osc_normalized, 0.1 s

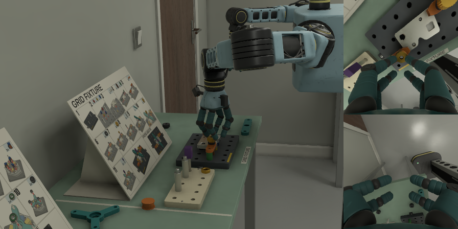R 349 -347 150, 0 0 -100, -97 25 0, 30, tips 19 -23 109, 19 23 109, -19 23 109, -19 -22 109. L 340 214 95, 1 1 -100, -59 -80 -1, 15, tips 19 16 131, 19 -15 131, -19 -16 131, -19 15 131. Base. Camera 89 1582 596, 26 -92 -30, -97 -25 -5

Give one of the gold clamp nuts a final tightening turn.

[0.000, 0.000, 0.000, 0.000, 0.000, 0.000, 0.47, 0.000, 0.000, 0.000, 0.000, 0.000, 0.000, 0.000, 0.000, 0.000, 0.000, 0.000, 0.000, -0.006, -0.018, 0.000, 0.001, -0.002, 0.276, 0.71, 0.000, 0.000, 0.000, 0.000, 0.000, 0.000, 0.000, 0.000, 0.000, 0.000, 0.000, 0.000, 0.000, 0.000, 0.000]
